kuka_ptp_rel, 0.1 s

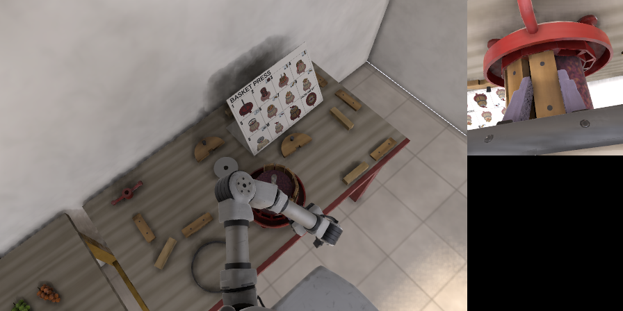R joints 31 100 126 119 120 94 24, 461 -383 832, 71 0 -70, 0 100 -1, 35. Torso joints 683. Base. Camera 214 -37 2147, 38 -22 -90, -63 -77 -8

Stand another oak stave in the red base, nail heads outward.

PTP_REL {A1 0.08, A2 -0.08, A3 -0.02, A4 -0.16, A5 -0.20, A6 0.11, A7 0.02}
GRIP(49.0)
